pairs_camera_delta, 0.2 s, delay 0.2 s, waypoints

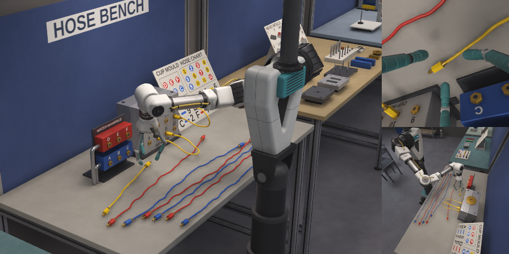R -172 120 2446, -4 80 60, -100 -6 1, 60, tips 0 -36 200, 32 19 200, -31 18 200. Base. Camera 1159, 0 -92 -40

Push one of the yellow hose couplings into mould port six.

position x=-6 y=-12 z=+26 rotation rx=+1.9 ry=+11.7 rz=+10.1 grip=+1 thumb thumb_x=+0 thumb_y=+0 thumb_z=+0 index index_x=+0 index_y=+0 index_z=+0 middle middle_x=+0 middle_y=+0 middle_z=+0 | base forward=+0 left=+1 turn_left=+0.0
